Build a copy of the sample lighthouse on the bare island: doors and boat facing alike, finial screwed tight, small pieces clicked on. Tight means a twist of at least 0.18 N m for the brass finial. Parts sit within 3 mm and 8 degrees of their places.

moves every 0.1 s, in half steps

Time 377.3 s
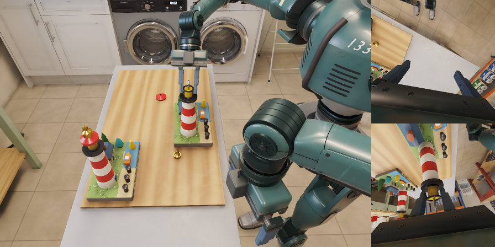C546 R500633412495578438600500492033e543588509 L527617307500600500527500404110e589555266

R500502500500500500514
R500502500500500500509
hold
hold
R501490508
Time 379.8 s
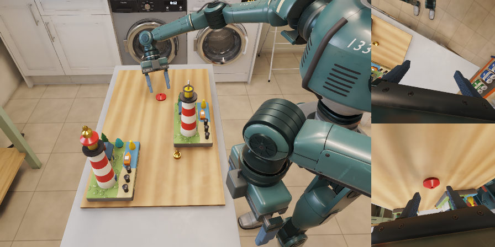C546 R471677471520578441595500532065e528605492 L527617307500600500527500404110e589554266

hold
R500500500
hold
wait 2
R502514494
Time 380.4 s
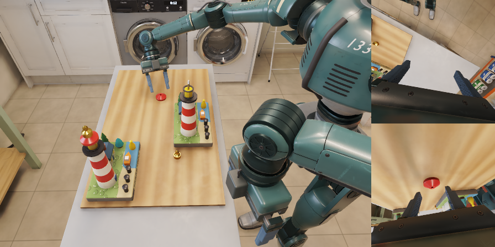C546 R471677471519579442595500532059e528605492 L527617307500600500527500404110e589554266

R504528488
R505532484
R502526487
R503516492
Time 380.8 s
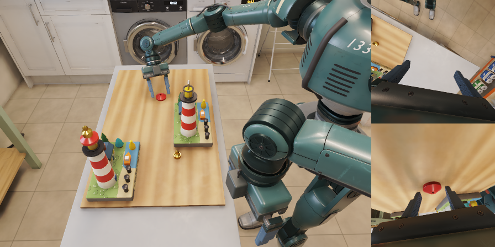C546 R471683468519579442595500532059e528608490 L527617307500600500527500404110e589554266

hold
hold
R499500502500500500460
R500500500500500500460
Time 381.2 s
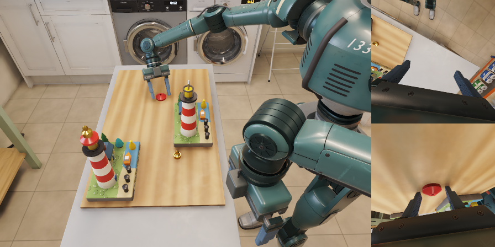C546 R472683468519579442595500532056e528608490 L527617307500600500527500404110e589554266

R500500500500500500460
R500500500500500500460
R500496500500500500490
R500482500500500500490
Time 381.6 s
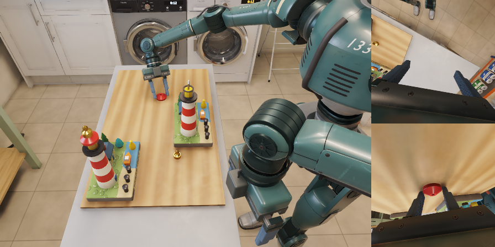C546 R472683468520579442595500532045e528608490 L527617307500600500527500404110e589554266

R499462502500500500490
R500444500
R502436501e511462531
R502456501
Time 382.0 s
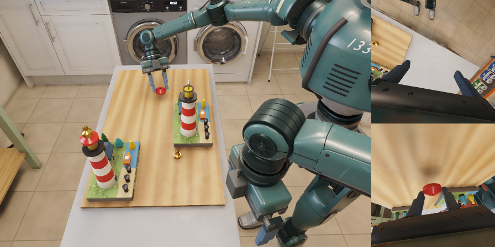C546 R472673468519579442595500532045e531602496 L527617307500600500527500404110e589555266

R500484500
hold
hold
R506480489500502500500
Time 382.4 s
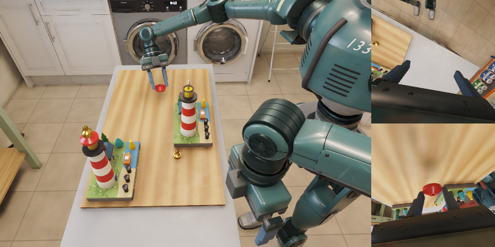C546 R472671468520579442595500532045e531601497 L527617307500600500527500404110e589555266

R514458475500508500500
R523430457500514500500
R531410443500518500500
R536396437500520500500
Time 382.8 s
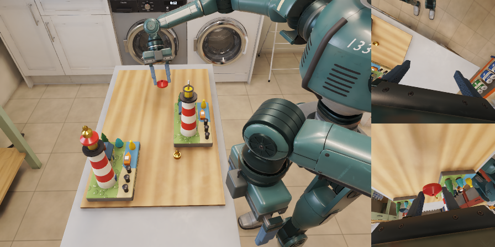C546 R476658460514579440597501523045e538594506 L527617307500600500527500404110e589555266

R536392432498522499500
R537392428500524497500
R540396425500524497500
R540402420500524500500
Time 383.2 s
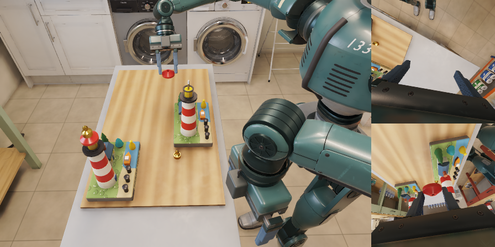C546 R483636445504579439600500507045e547586512 L527617307500600500527500404110e589555266

R543410417500526500500
R546418412500528500500
R547426408498530499500
R547438408498532499500e479488491
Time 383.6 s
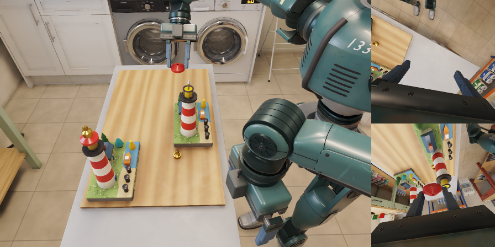C546 R493618426491579439599501487045e548583513 L527617307500600500527500404110e589555266

R544452415500530500500
R533478437500522500500
R519504462498512499500
R508512483
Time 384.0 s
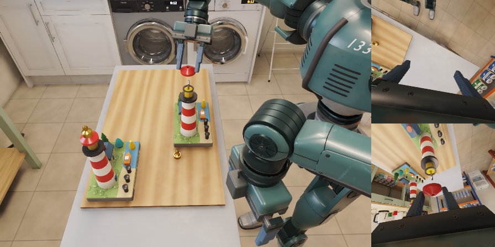C546 R499613413482579441596500471045e543583510 L527617307500600500527500404110e589555266

hold
hold
hold
R499514502
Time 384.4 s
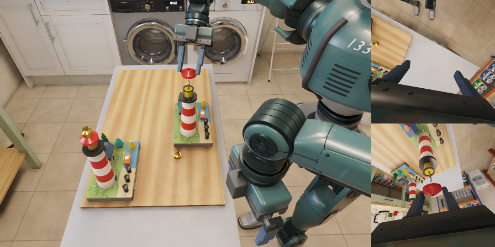C546 R500614412482579441596500471045e543583510 L527617307500600500527500404110e589555266

R498528499
R498532499500502500500
R500528500
R500528500
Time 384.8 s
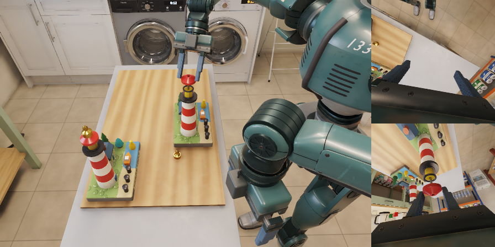C546 R500620412482579441595500470045e543584510 L527617307500600500527500404110e589555266

R500534500
R500534500
R500530500
R500516500
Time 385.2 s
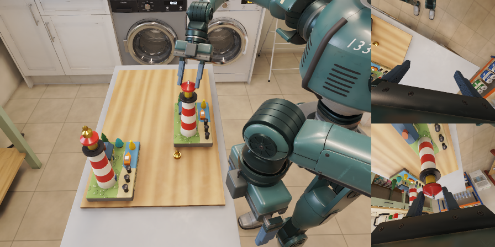C546 R500627412482579441596500470045e544585510 L527617307500600500527500404110e589555266

R500506500
hold
hold
R500502500501500498514
R500502500501500498509
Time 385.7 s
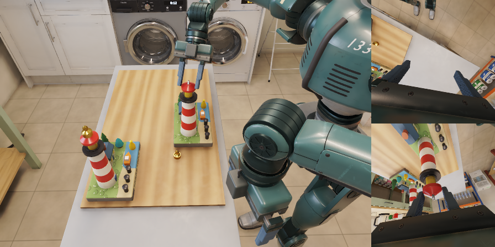C546 R500627412482579441595500470049e544586510 L527617307500600500527500404110e589555266

hold
hold
R503492510
R507478523
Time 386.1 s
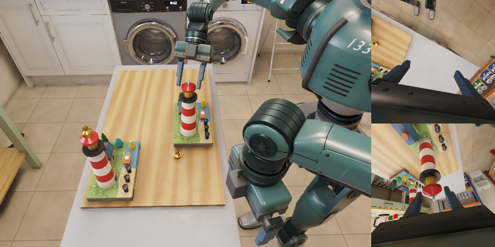C546 R500626412482579441596500470054e544585511 L527617307500600500527500404110e589555266

R504466528499510502500
R494460518496526502500
R478468493495546504500
R463484467494560505500
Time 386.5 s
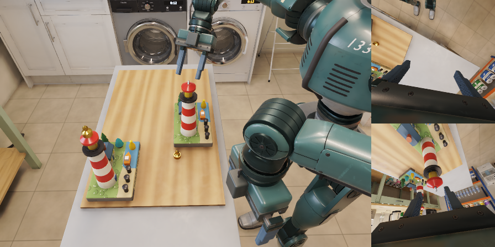C546 R499619415471577444589500454054e548583513 L527617307500600500527500404110e589555266

R457496447492566507500
R458498443492568507500e408520430
R463496439494570508492e395522410
R469496439493570510500e393520383
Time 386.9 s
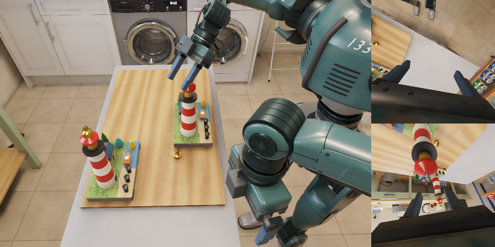C546 R490619404444573461558500419054e530587499 L527617307500600500527500404110e589554266

R479500439494568511489e400526367
R489508439496566512500e415528348
R504532445497562510500e437534352
R515566456498552509496
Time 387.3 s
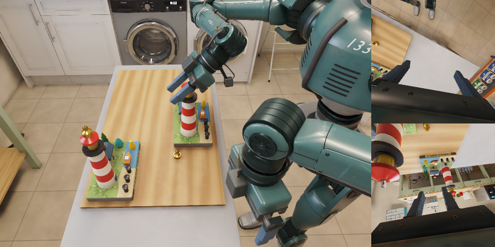C546 R488621391427568489515500401043e512593470 L527617307500600500527500404110e589554266

R521596473500540507500
R525616487499530504500
R528624496500520503500e516570462
R529628502500514503500e521564476
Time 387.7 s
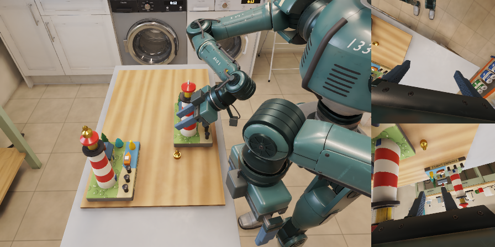C546 R493644388424565507491500400040e512607455 L527617307500600500527500404110e589555266

R526624502499512502500e523560483
R520618503499510502500
R509596502500506500500
R498570503500504500500
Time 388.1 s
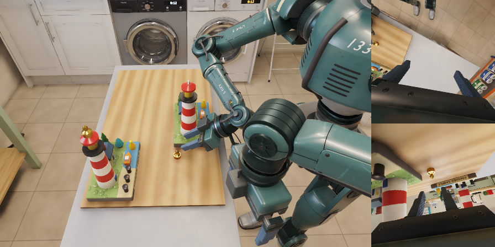C546 R497668388424564512484500401040e517619452 L527617307500600500527500404110e589555266

R490540503
R493518502
hold
hold
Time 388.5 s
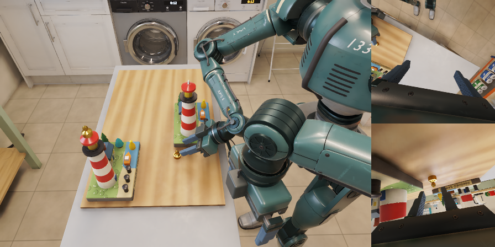C546 R495673389424564513483500401040e519622452 L527617307500600500527500404110e589555266

hold
R500498500
hold
R500498500
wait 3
R492512501
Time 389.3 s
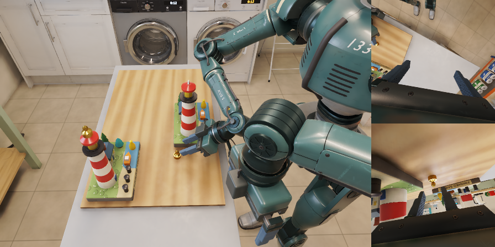C546 R495673389424564513483500401040e519621452 L527617307500600500527500404110e589555266

R483526500e498498499
R477536500
R474538501
R479536501
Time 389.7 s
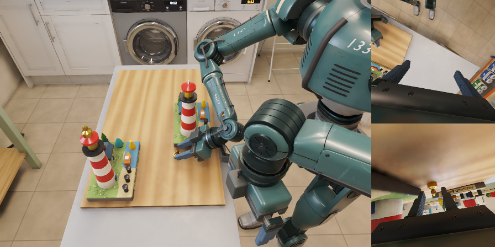C546 R490680389424564513483500401040e519622452 L527617307500600500527500404110e589555266

R483526502
R492514501
hold
hold
